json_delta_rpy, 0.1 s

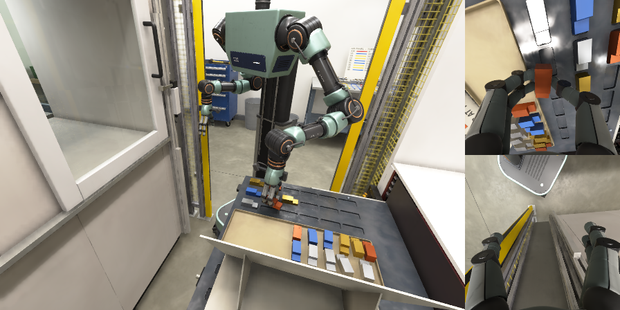R 206 -222 115, 0 0 -100, 85 52 0, 126, tips 0 -75 146, 12 74 147, -12 74 147. L 337 399 82, 0 0 -100, -96 -28 0, 20, tips 0 20 145, 12 -17 146, -12 -17 146. Base. Camera 833 766 620, -55 -66 -51, -78 63 2

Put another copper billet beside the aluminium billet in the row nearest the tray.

{"left": {"position": {"x": -1.3, "y": -4.4, "z": -6.0}, "rotation": {"roll": -0.3, "pitch": -0.3, "yaw": 3.9}, "grip": 0.04}}
